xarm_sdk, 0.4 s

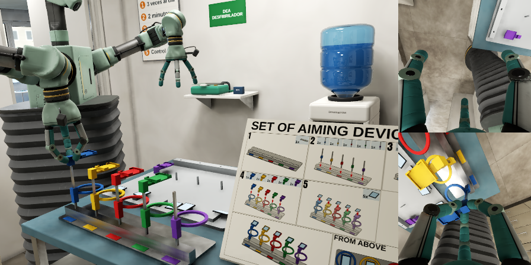R 156 -475 173, 5 5 -100, -98 19 -4, 14, tips 0 -14 146, 13 6 146, -14 8 146. L 448 64 307, 0 0 -100, 0 -100 0, 142, tips 0 82 147, 71 -41 147, -71 -41 147. Base. Camera 455 -1375 407, 4 98 -21, 100 -6 -6
right.set_servo_cartesian([156.1, -474.7, 172.7, -178.0, 3.6, -101.0])
right.set_gripper_position(83)
right.move_thumb(0.0, -14.5, 145.8)
right.move_index(12.6, 6.4, 145.8)
right.move_middle(-14.1, 7.7, 146.1)
left.set_servo_cartesian([448.4, 63.6, 306.9, -179.9, 0.1, 0.0])
left.set_gripper_position(850)
left.move_thumb(0.0, 82.0, 146.6)
left.move_index(71.1, -41.0, 146.5)
left.move_middle(-71.1, -41.0, 146.5)
base.move(0.0, 0.0, 0.0)

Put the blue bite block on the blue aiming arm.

right.set_servo_cartesian([155.8, -475.2, 164.9, -177.9, 3.5, -101.0])
right.set_gripper_position(1)
right.move_thumb(0.0, -6.8, 142.1)
right.move_index(5.1, 2.8, 141.7)
right.move_middle(-4.7, 0.2, 140.1)
left.set_servo_cartesian([448.5, 63.8, 306.8, -179.9, 0.1, 0.0])
